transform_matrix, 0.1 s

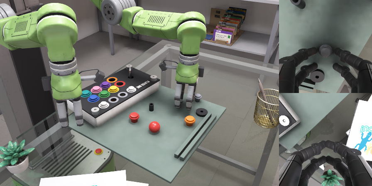R 462 -248 113, -3 -2 -100, 73 -68 -1, 0, tips 18 -4 147, 18 6 147, -18 6 146, -18 -5 146. L 628 91 32, 0 0 -100, -27 96 0, 33, tips 18 25 147, 18 -24 147, -18 -24 146, -18 24 147. Base. Camera 912 -600 551, -47 69 -55, 84 55 -2
right matrix: 0.682 0.731 -0.027 0.462 0.730 -0.683 -0.019 -0.248 -0.032 -0.006 -0.999 0.113; gripper: 0.000; thumb: 0.018 -0.004 0.147; index: 0.018 0.006 0.147; middle: -0.018 0.006 0.146; ring: -0.018 -0.005 0.146
left matrix: -0.964 -0.266 0.000 0.628 -0.266 0.964 -0.004 0.091 0.001 -0.004 -1.000 0.032; gripper: 0.033; thumb: 0.018 0.025 0.147; index: 0.018 -0.024 0.147; middle: -0.018 -0.024 0.146; ring: -0.018 0.024 0.147
base: 0.000 0.000 0.000

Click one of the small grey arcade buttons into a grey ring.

right matrix: 0.682 0.731 -0.027 0.462 0.730 -0.683 -0.020 -0.248 -0.033 -0.006 -0.999 0.113; thumb: 0.018 0.006 0.142; index: 0.018 -0.008 0.140; middle: -0.018 -0.006 0.140; ring: -0.018 0.009 0.140
left gripper: 0.025; thumb: 0.018 0.018 0.147; index: 0.018 -0.018 0.147; middle: -0.018 -0.019 0.146; ring: -0.018 0.019 0.147
